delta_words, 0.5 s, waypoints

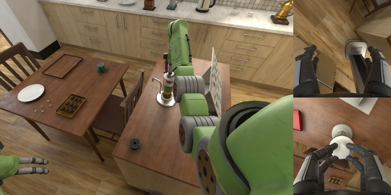R 140 554 650, 0 100 0, 12 0 -99, 20, tips 19 -18 145, 18 18 146, -18 17 146, -18 -18 145. L -451 592 115, 0 100 0, 88 0 47, 126, tips 18 74 147, 18 -74 147, -18 -74 147, -18 74 147. Base. Head -28 50. Camera 793, 0 77 64, 100 0 0

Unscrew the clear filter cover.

R up 2 away 1 ccw 63 close 15t499524488i501464480m501464480r501536481 L right 0 B500500500 E501500
